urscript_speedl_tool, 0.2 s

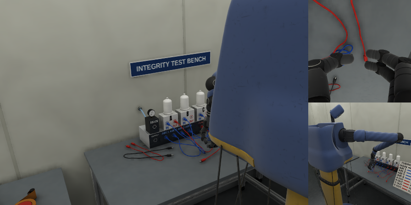R 267 719 1285, -12 99 -5, 38 0 -92, 24, tips 0 -24 159, 15 23 160, -15 23 160. Base. Camera 799, -2 32 95, 100 6 0

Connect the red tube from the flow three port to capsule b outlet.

speedl(in_tool([-0.129, 0.078, 0.034, -0.07, -0.01, -0.79]), a=5)
rq_move(214)
set_thumb([0.000, 0.000, 0.000])
set_index([0.000, 0.000, 0.000])
set_middle([0.000, 0.000, 0.000])
set_base([0.000, 0.000, 0.00])
